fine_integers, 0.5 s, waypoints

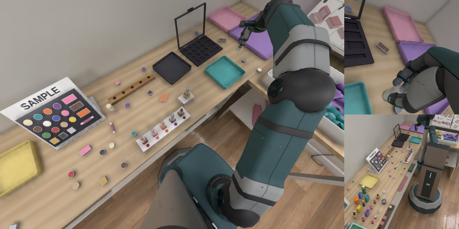R 630 448 140, -3 -2 -100, 80 60 -3, 13, tips 16 32 124, 22 61 125, 4 60 125. Base. Head 52 69. Camera -25 217 606, 23 28 -93, 78 -62 0
62993,44831,14023,-14007,-27936,409,1299,1590,3240,12425,2197,6058,12494,390,6022,12538,0,0,0,8995,11997

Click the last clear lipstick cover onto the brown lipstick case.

44486,39990,15403,-12204,-28786,516,18,1774,5484,11587,2052,4619,11924,407,5173,12191,-3,-1,0,9001,11997
